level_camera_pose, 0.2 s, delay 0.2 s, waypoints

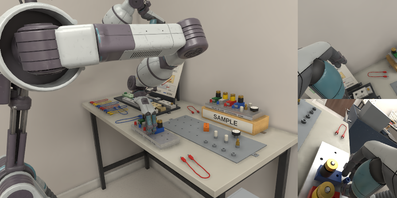R -29 468 1026, -2 100 -8, 30 -7 -95, 17, tips 21 40 153, 34 77 154, 9 77 154. L 50 46 1351, 0 100 0, -79 0 -62, 119, tips 22 14 152, 30 -130 154, 6 -130 154. Camera 1372, -2 29 96, 100 7 0
R493617507498600492530493405017t500500500i500500500m500500500 L513511588500600500421500438119t500500500i500500500m500500500

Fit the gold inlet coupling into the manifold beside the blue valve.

R493611506498600493530494405018m500501500 L513512588501600501421502438119
